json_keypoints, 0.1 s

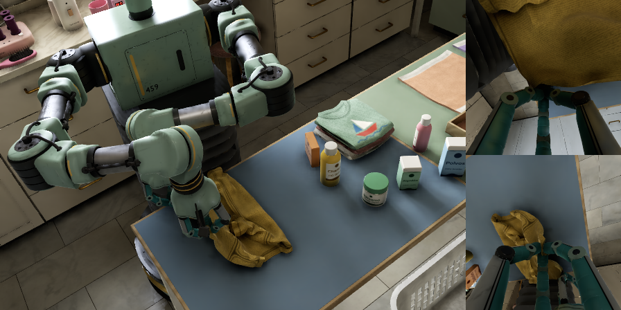R 554 -86 951, -1 9 -100, -66 -75 -6, 2, tips 0 -11 144, 7 3 143, -7 3 143. L 358 -124 857, 1 -3 -100, 92 39 0, 0, tips 0 10 144, 5 -4 142, -6 -3 142. Base. Camera 1124 -199 1704, -68 23 -70, 43 89 -12
{"right": {"points": [555.0, -96.3, 1070.3, 560.9, -77.6, 951.5, 546.7, -93.8, 950.2], "thumb": [0.0, -10.9, 143.9], "index": [7.3, 2.5, 143.0], "middle": [-7.0, 2.8, 142.9]}, "left": {"points": [356.9, -120.0, 977.1, 367.4, -120.3, 857.1, 349.0, -128.1, 857.2], "thumb": [0.0, 9.6, 143.8], "index": [5.3, -3.9, 141.9], "middle": [-5.7, -3.0, 142.1]}, "base": [0.0, 0.0, 0.000]}

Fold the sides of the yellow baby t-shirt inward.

{"right": {"points": [555.0, -96.3, 1070.3, 562.3, -76.0, 951.6, 545.3, -95.4, 950.0], "thumb": [0.0, 4.2, 134.9], "index": [-12.5, -7.2, 128.9], "middle": [12.8, -7.0, 128.8]}, "left": {"points": [353.0, -114.5, 987.2, 366.2, -116.9, 867.3, 342.4, -125.5, 867.5], "thumb": [0.0, -5.0, 135.5], "index": [-11.6, 7.0, 129.0], "middle": [11.4, 6.2, 129.7]}}
